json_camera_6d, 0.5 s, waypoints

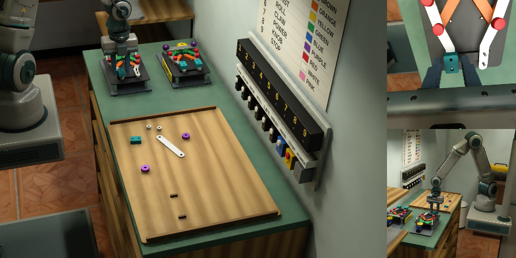R -240 -195 1830, -3 80 60, 96 -15 25, 31. Base. Camera 1038, 3 -80 -60
{"arm": {"position": [-0.240, -0.195, 1.830], "rotation": [-0.292, -0.582, 0.759, 0.956, -0.151, 0.252], "gripper": 0.031}, "base": [0.000, 0.000, 0.000]}

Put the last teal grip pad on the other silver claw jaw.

{"arm": {"position": [-0.236, -0.203, 1.807], "rotation": [-0.218, -0.592, 0.776, 0.975, -0.105, 0.193], "gripper": 0.031}, "base": [0.000, 0.000, 0.000]}
